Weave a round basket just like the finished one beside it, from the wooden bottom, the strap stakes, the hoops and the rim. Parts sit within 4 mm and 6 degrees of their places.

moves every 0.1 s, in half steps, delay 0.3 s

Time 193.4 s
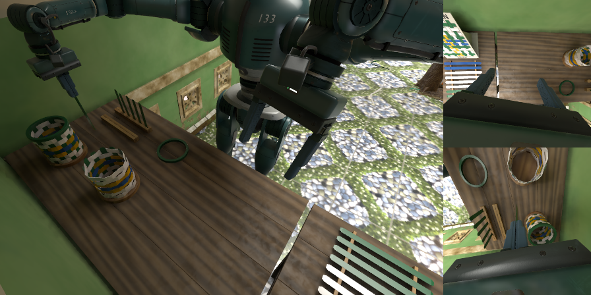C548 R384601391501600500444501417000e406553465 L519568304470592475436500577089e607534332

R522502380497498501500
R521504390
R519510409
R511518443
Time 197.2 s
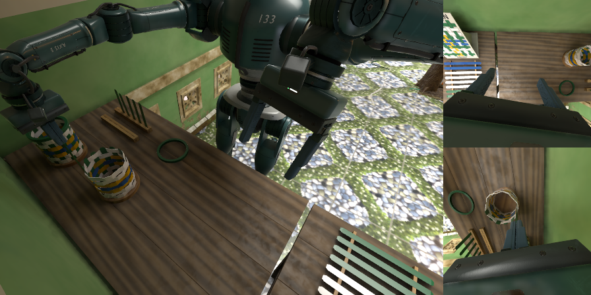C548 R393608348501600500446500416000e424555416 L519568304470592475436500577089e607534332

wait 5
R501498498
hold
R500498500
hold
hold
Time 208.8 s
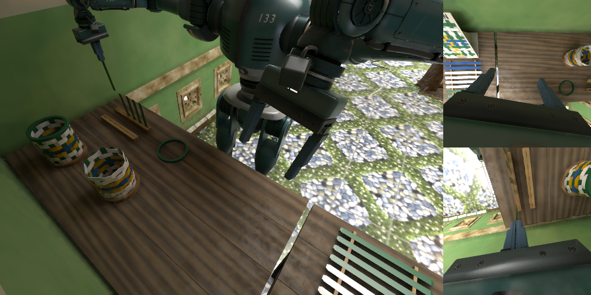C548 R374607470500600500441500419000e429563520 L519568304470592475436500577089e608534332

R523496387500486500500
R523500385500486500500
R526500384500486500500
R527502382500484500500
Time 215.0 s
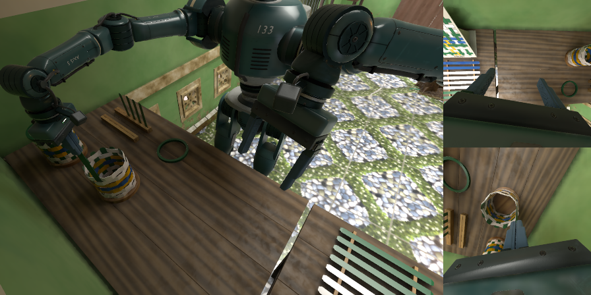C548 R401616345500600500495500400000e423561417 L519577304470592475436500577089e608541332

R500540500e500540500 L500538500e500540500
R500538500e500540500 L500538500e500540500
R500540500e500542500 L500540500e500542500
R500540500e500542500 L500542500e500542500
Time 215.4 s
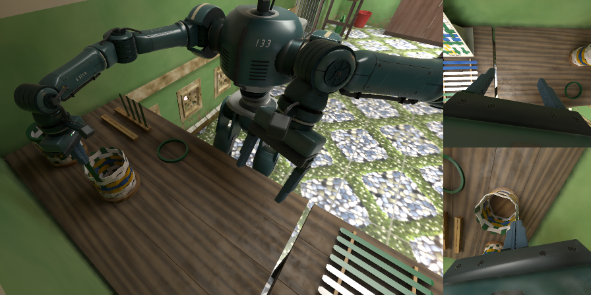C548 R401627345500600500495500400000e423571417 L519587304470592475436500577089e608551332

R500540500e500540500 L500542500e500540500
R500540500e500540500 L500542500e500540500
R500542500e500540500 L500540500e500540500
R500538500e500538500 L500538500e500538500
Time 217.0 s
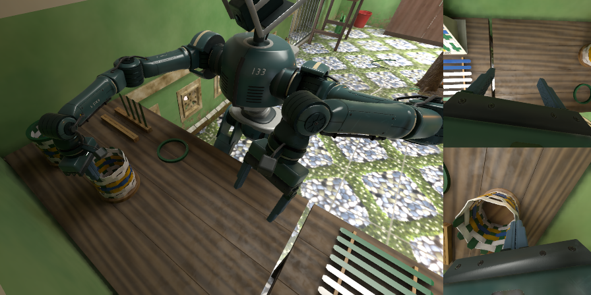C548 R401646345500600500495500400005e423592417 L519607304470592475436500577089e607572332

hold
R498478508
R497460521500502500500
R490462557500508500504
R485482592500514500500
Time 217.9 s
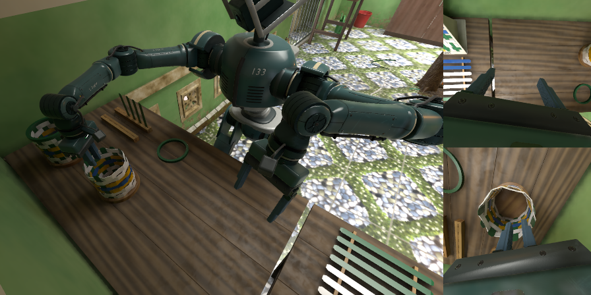C548 R399639360500600499488499401019e415589430 L519607303470592475436500577089e608572332

R484500623501516498500
R482500622501516498500
R483500620501518498500
R483500620503518499500
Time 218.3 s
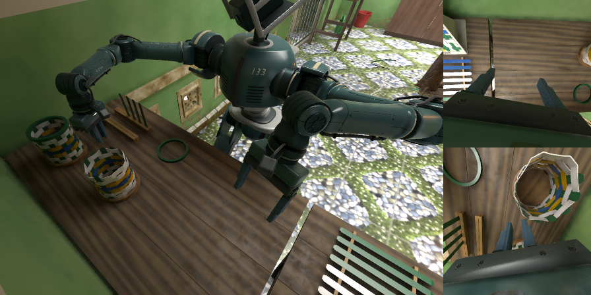C548 R395639385500600499476499403019e407589456 L519607303470592475436500577089e608572332

R482500622502516501500
R481500619500516500504
R481498619501518498500
R482498618503518499500
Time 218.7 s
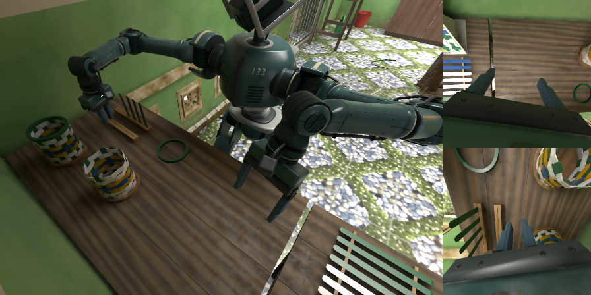C548 R391638411500600499464500407019e408592481 L519607304470592475436500577089e608572332

R483498616502516501500
R483498616500516500500
R482500613501516498500
R483504605501514498500e549522556
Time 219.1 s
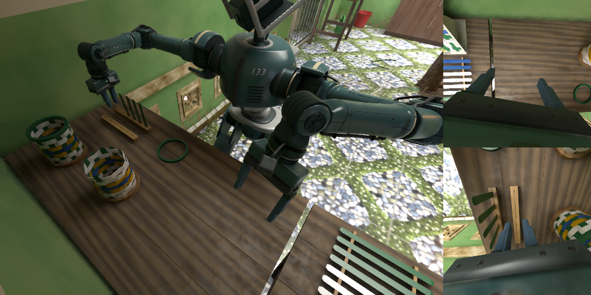C548 R388638436500600500452500412023e415596502 L519607304470592475436500577089e608572332

R488512581502510501503e538524540
R494518550502508501500e524514525
R496514522502504501496
hold
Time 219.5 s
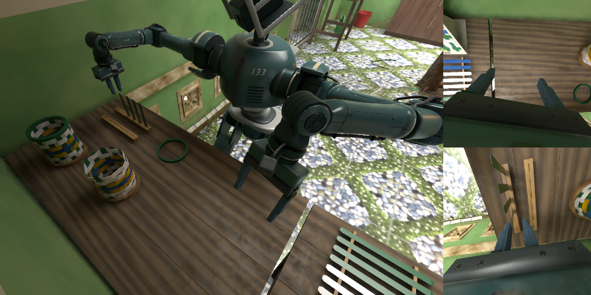C548 R384639459500600499443499418024e426599517 L519607304470592475436500577089e608572332

R499500502500500500500
hold
R500500500
hold
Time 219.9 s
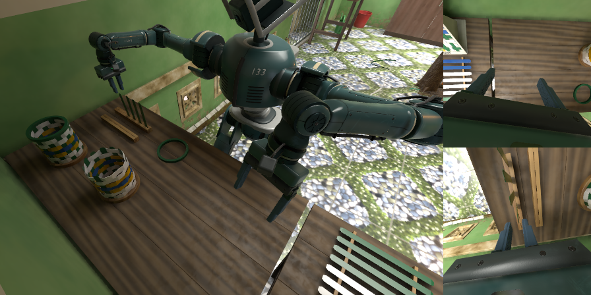C548 R383641463500600500441500419022e429601521 L519607303470592475436500577089e607572332

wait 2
R500512500
R502522501
R502524501
R502520501
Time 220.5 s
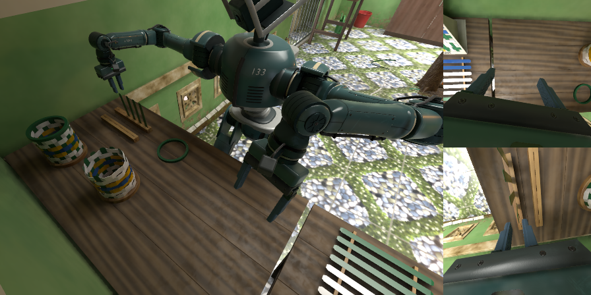C548 R383641463500600500441500419022e429601521 L519607304470592475436500577089e607572332

R502512501
hold
R500502500
R498500499500500500478
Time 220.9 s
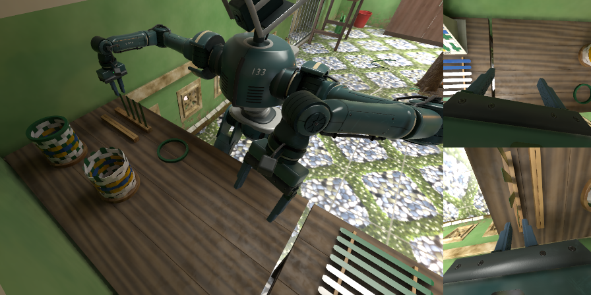C548 R384645463500600500441500419022e430601522 L519607304470592475436500577089e607572332

R500500500
hold
R500500500
hold
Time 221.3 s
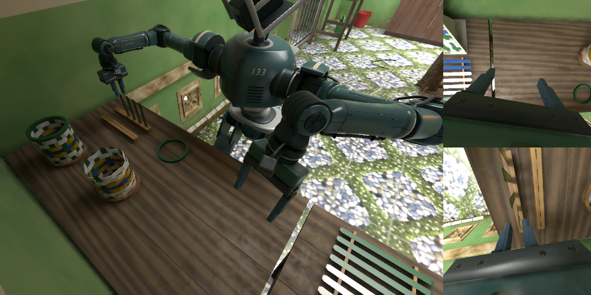C548 R384646464500600500441500419018e430601522 L519607304470592475436500577089e607572332

hold
hold
R500496500 L500496500
R500488500e500490500 L500488500e500486500
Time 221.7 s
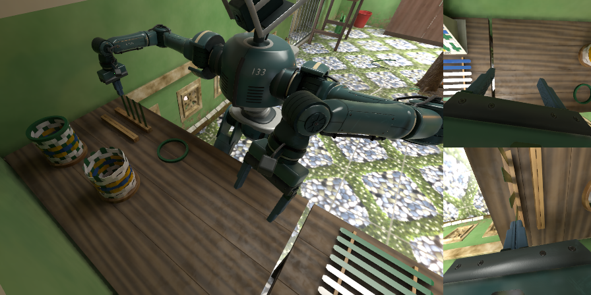C548 R384646464500600500441500419000e430601522 L519607304470592475436500577089e607572332

R500476500e500476500 L500474500e500472500
R500464500e500462500 L500462500e500460500
R500454500e500456500 L500454500e500456500
R500442500e498452499 L500444500e497450501
R500448500e498456499 L500450500e499454502
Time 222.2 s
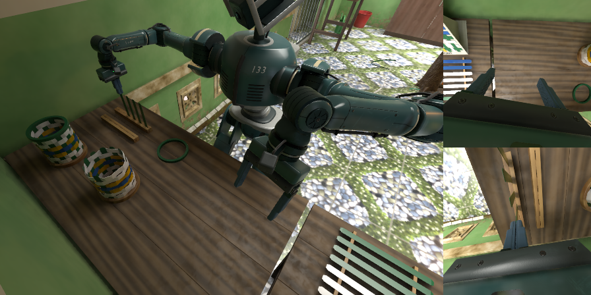C548 R384643463500600500441500419000e430599522 L519604303470592475436500577089e607569332

R500458500e498462499 L500458500e500460500
R500460500e500460500 L500460500e500460500
R500460500e500458500 L500462500e500460500
R502462501e500460500 L500462500e500462500
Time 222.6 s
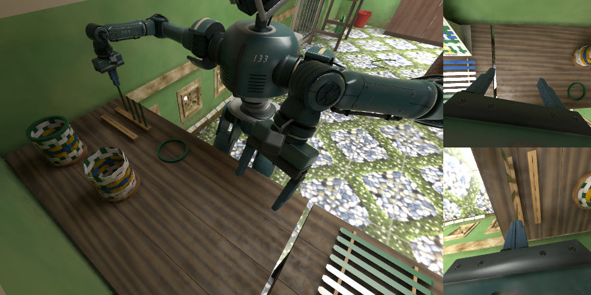C548 R384632464500600500441500419000e430590522 L519593303470592475436500577089e607559332

R500464500e500462500 L500462500e500462500
R500462500e500462500 L500462500e500462500
R500462500e500462500 L500464500e500462500
R500462500e500462500 L500464500e500462500
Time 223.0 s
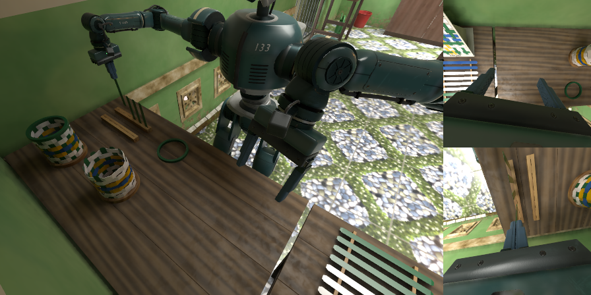C548 R384624464500600500441500419000e430581522 L519585303470592475436500577089e607551332

R500464500e500462500 L500464500e500462500
R500462500e500462500 L500462500e500462500
R500464500e500462500 L500462500e500462500
R500472500e500464500 L500470500e503466499
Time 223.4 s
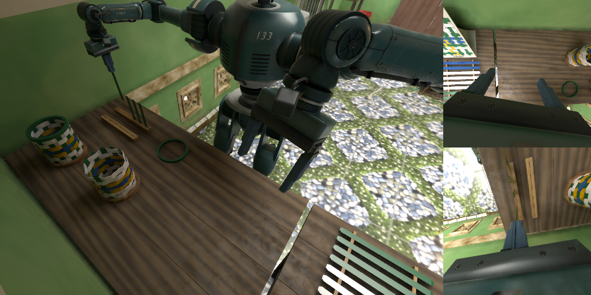C548 R384616464500600500441500419000e430573522 L519576303470592475436500577089e607543332

R500484500e500472500 L500484500e503476499
hold
hold
L500498500
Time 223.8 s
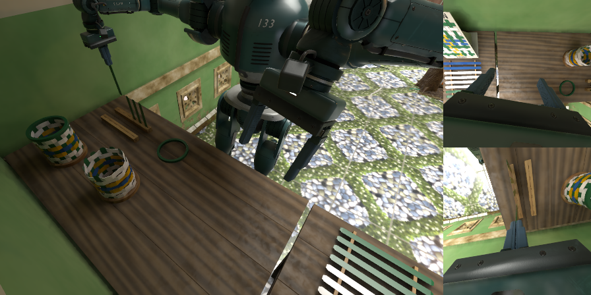C548 R384608464500600500441500419000e430565522 L519569303470592475436500577089e607535332

hold
hold
R502476492500492500500
R505456476500484500500
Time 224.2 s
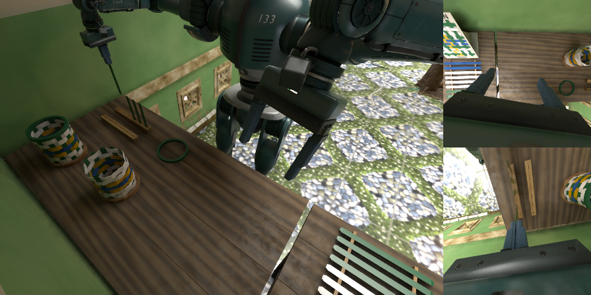C548 R384608464500600500441500419000e430563522 L519569303470592475436500577089e608534332

R514464438500476500500
R523486405500472500500
R527498382500470500500
R527502378501470498500
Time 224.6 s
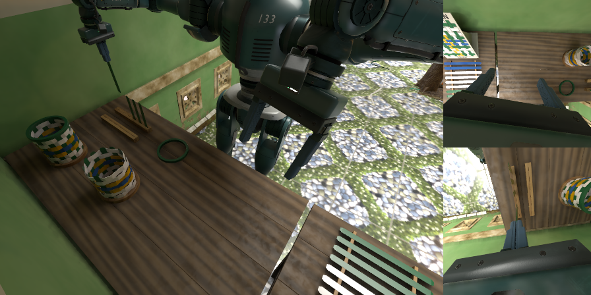C548 R384603461500600500446500416000e429563520 L519568304470592475436500577089e607534332

R529502379501468498500
R527498378500468500500
R526498380498468499500e460474402
R527500378498468499500
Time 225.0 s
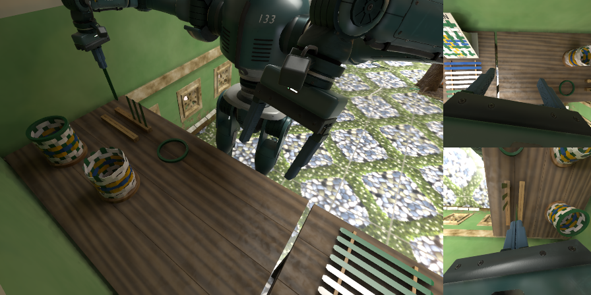C548 R389602439500600500465500406000e418559507 L519568303470592475436500577089e607534332

R524498379499470502500
R527500378499470502500
R526500380498468499500
R526500380498468499500
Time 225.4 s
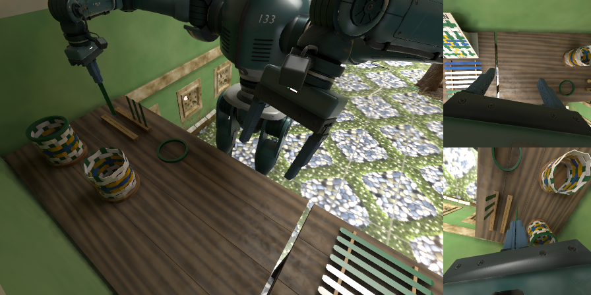C548 R395601413501600501488501401000e409554486 L519568304470592475436500577089e607534332

R526500380499468502500
R527500378499468502500
R526500380497470501500
R525500381498470499500
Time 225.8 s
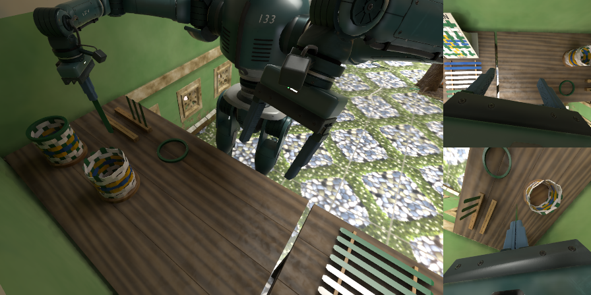C548 R401602387501600501511501401000e407551461 L519568304470592475436500577089e607534332

R521502390499472502500
R519506409499476502500
R510516441499484502500
R503524470499492502500
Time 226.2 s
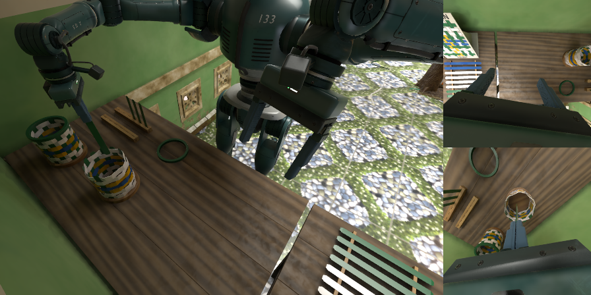C548 R407602361501600501534500406000e413551436 L519568304470592475436500577089e607534332

R497518492
R498506499
hold
hold
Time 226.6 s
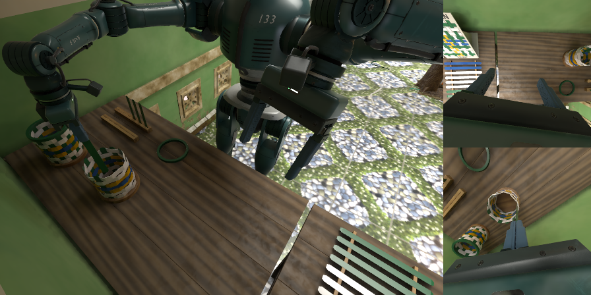C548 R410605347500600501545501411000e420553421 L519568303470592475436500577089e607534332

R497502501498500499500
R497504501498502499500
R497504501498502499500
hold
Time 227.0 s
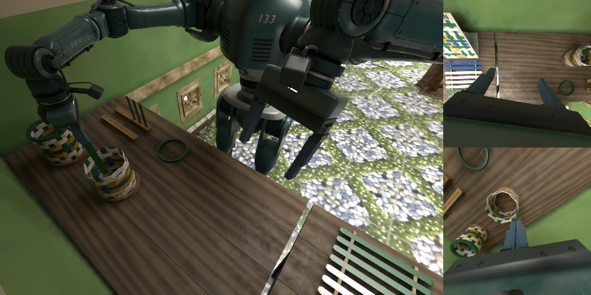C548 R410606347500600501545501411000e420553421 L519568304470592475436500577089e607534332

R500500500
hold
hold
R503502499502500501500
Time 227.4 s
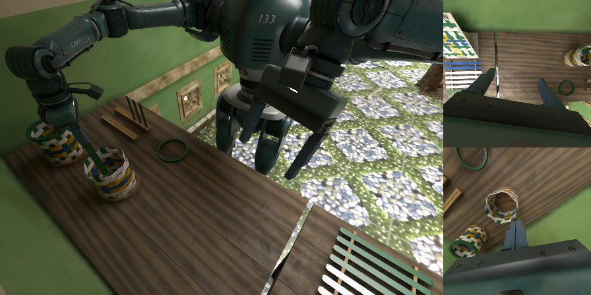C548 R409606347500600499545499411000e420554422 L519568304470592475436500577089e607534332

R504504497
hold
R500502500
hold
hold
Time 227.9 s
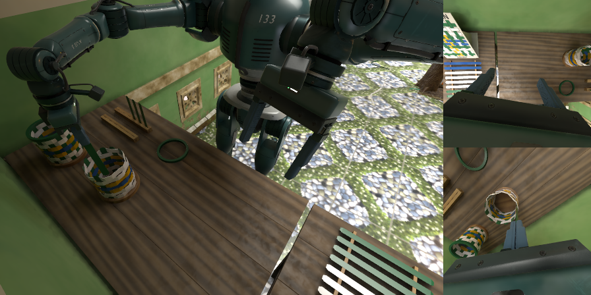C548 R410607347500600500545500411000e420554421 L519568303470592475436500577089e607534332

hold
R500502500
R499504502
hold
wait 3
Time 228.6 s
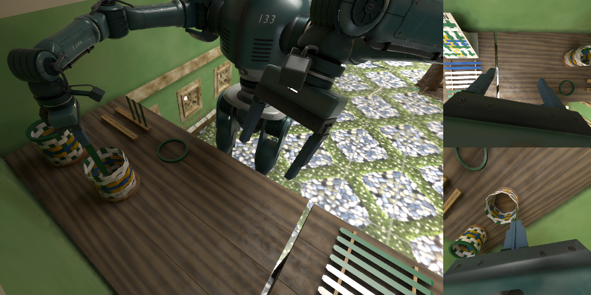C548 R410607347500600500545500411000e420554421 L519568304470592475436500577089e607534332

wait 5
R500506500 L500506500
R500518500e501510498 L500518500e500516500
R500532500e501526498 L500532500e500532500
R500542500e501540498 L500542500e500544500
R500550500e501548498 L500550500e501548498
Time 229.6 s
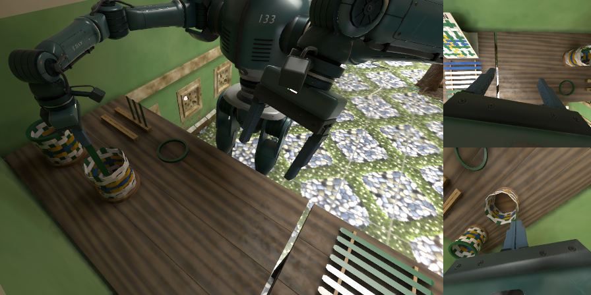C548 R410608347500600500545500411000e420554422 L519569304470592475436500577089e608534332

R500554500e501548498 L500554500e501548498
R500548500e501544498 L500546500e500544500
R500546500e501546498 L500546500e500544500
R500542500e501544498 L500544500e500544500
